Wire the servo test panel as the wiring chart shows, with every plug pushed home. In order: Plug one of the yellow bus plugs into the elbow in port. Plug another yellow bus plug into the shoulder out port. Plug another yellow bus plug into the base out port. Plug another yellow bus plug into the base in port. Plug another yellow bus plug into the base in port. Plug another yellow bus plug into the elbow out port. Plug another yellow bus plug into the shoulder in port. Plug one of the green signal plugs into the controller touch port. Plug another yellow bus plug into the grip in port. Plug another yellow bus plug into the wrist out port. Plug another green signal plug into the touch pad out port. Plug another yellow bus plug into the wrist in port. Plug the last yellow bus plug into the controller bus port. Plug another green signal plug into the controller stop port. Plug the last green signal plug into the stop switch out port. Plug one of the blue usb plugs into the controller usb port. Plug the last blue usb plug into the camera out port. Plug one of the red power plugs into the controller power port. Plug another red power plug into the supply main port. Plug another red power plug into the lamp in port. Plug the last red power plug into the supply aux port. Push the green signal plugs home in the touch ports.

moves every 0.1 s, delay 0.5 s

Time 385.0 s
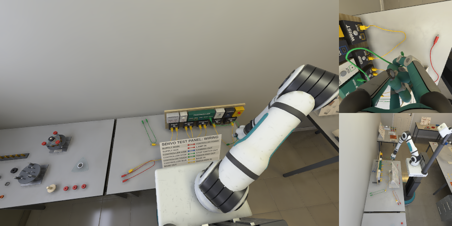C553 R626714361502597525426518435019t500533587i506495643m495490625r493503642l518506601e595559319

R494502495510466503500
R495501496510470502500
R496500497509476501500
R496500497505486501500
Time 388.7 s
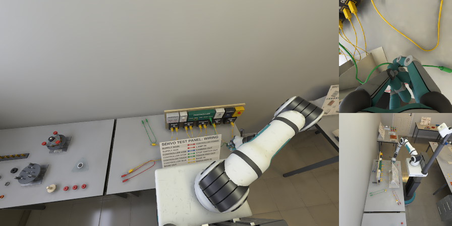C553 R617744359459588525530538413019t500533586i506495643m495490625r493503642l518506601e615593322

R494508502
R496504501
R498502500
R499500499
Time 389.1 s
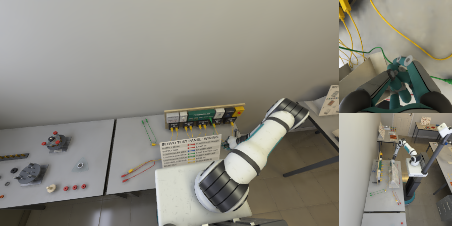C553 R611753363459588525530538413019t500533586i506495643m495490625r493503642l518506602e613600327

hold
hold
hold
Ri513499504r495513504
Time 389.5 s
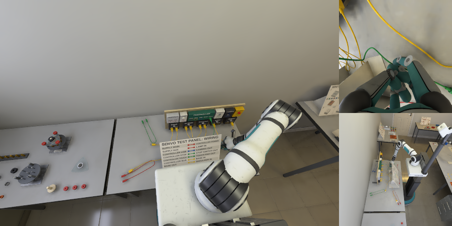C553 R609757365460588525530538413019t500533587i506495643m495490625r493503642l518506601e612604329

hold
hold
hold
hold
hold
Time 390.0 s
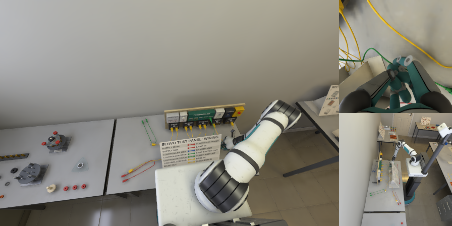C553 R609757365460588525530538413019t500533586i506495643m495490625r493503642l518506602e612605329

hold
hold
hold
R500491499
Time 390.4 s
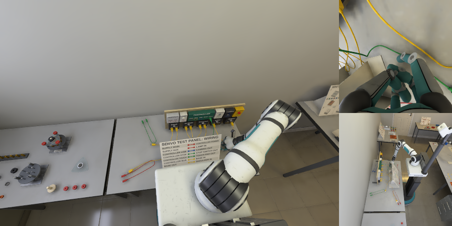C553 R609757365460588525530538413026t500533587i518494646m495490625r489515646l518506601e612605329

R501483498500501499500
R508475496500506499500
R515471493500512500500
R520471491500517500500
R522474491500519500500
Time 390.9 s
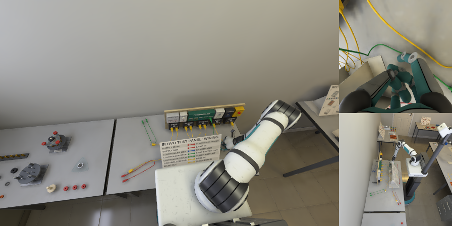C553 R609757365460588525530538413027t500533586i519494647m495490625r488516646l518506602e612605329

R519480492500518500500
R513486494500515500500
R506493497500508500500
R502497499
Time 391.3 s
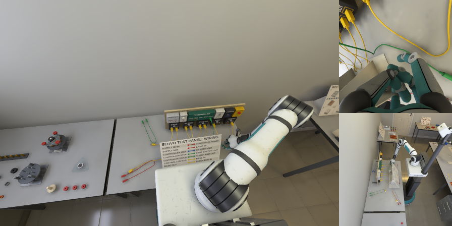C553 R614746363464588530519538410027t500533587i519494647m495490625r488516646l518506601e613595326

hold
R499499499500500500500
hold
hold
